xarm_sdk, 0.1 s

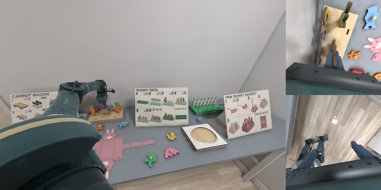R 274 -395 418, 0 0 -100, 0 -100 0, 110. L 372 718 105, 0 0 -100, -63 -78 0, 6. Base. Head 41 30. Camera 97 60 589, 65 57 -50, 66 -75 0
right.set_servo_cartesian([274.4, -394.6, 418.0, -180.0, 0.0, 0.0])
right.set_gripper_position(850)
left.set_servo_cartesian([372.2, 718.5, 104.9, -179.9, 0.0, -39.2])
left.set_gripper_position(44)
base.move(0.0, 0.0, 0.0)
head.move(41.3, 29.9)

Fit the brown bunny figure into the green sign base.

right.set_servo_cartesian([274.1, -394.6, 417.8, -180.0, 0.0, 0.0])
left.set_servo_cartesian([372.2, 718.5, 112.9, -179.9, 0.0, -39.2])
left.set_gripper_position(0)
base.move(0.1, -0.1, 0.0)
head.move(41.2, 29.8)
